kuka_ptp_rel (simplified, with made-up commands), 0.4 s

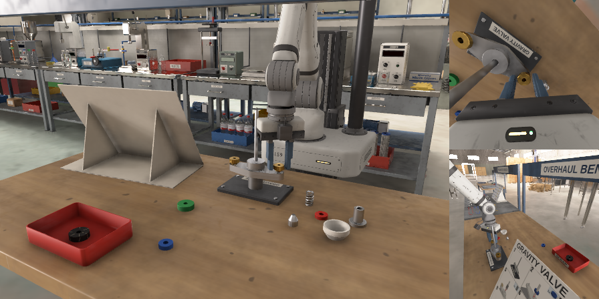R joints -11 17 126 0 37 151, 457 80 90, 0 0 -100, -65 76 0, 35. Torso joints 505. Base. Camera 1275 421 420, -81 -50 -31, -52 85 -1

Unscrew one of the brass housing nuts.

PTP_REL {A1 0.00, A2 0.02, A3 -0.01, A4 0.01, A5 0.00, A6 0.11}
GRIP(0.0)
